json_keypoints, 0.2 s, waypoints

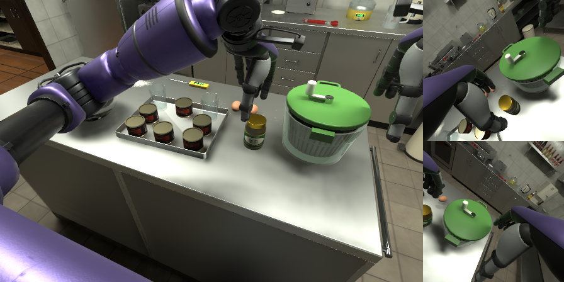R 751 -182 247, 0 0 -100, 100 0 0, 168, tips 26 -18 216, 37 182 218, 7 183 219, -22 184 213, -49 181 180. L 765 155 176, -2 2 -100, -100 8 2, 116, tips 26 -11 218, 37 -153 219, 7 -153 219, -22 -154 213, -48 -157 191. Camera 138 33 570, 69 29 -66, 39 -92 -1
{"right": {"points": [750.7, -181.3, 367.3, 656.6, -181.3, 247.4, 844.6, -181.8, 247.3], "thumb": [26.2, -18.4, 216.2], "index": [36.8, 182.4, 218.3], "middle": [7.0, 183.1, 219.3], "ring": [-21.9, 183.8, 212.8], "little": [-49.1, 180.8, 180.0]}, "left": {"points": [767.1, 152.5, 295.5, 697.6, 160.1, 176.6, 832.9, 149.2, 174.4], "thumb": [26.4, -11.3, 217.6], "index": [36.6, -153.1, 219.3], "middle": [7.1, -153.4, 219.2], "ring": [-21.7, -154.3, 212.7], "little": [-48.2, -157.3, 190.7]}}

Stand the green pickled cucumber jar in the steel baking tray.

{"right": {"points": [749.9, -181.2, 367.5, 655.9, -181.2, 247.5, 843.9, -181.4, 247.4], "thumb": [26.1, -18.4, 216.2], "index": [36.9, 182.3, 218.3], "middle": [6.9, 183.1, 219.3], "ring": [-22.0, 183.8, 212.8], "little": [-49.1, 180.7, 180.1]}, "left": {"points": [769.5, 134.7, 275.3, 702.1, 140.6, 155.1, 837.7, 129.3, 155.5], "thumb": [25.7, -10.8, 217.5], "index": [36.6, -152.4, 219.3], "middle": [7.1, -153.6, 219.2], "ring": [-21.7, -154.1, 212.7], "little": [-48.3, -157.2, 190.7]}}
